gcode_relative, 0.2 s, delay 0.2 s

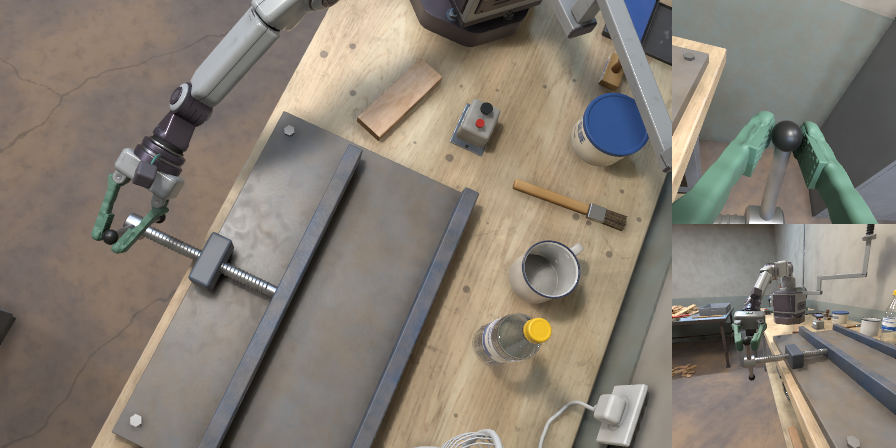R 697 276 1011, 75 57 -33, 61 -79 4, 17. Camera 532 578 1949, -14 -22 -96, -94 34 6

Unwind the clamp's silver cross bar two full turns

G91 G1 X-6.4 Y-6.9 Z4.7 A0.0 B0.1 C0.1 S11.1
